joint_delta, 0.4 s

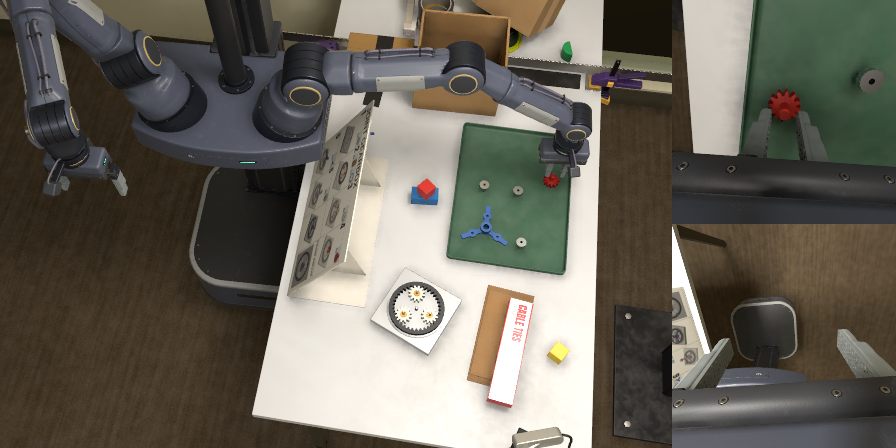R joints -14 11 5 95 -20 81 23, 408 -176 439, 0 0 -100, 0 -100 0, 110. L joints 94 63 8 36 -7 61 -86, 47 809 56, 1 0 -100, 6 -100 0, 26. Torso joints 585. Base. Camera 1100 453 1792, -44 -9 -90, -13 99 -4

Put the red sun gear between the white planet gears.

L497520497494498480503500 B500500500
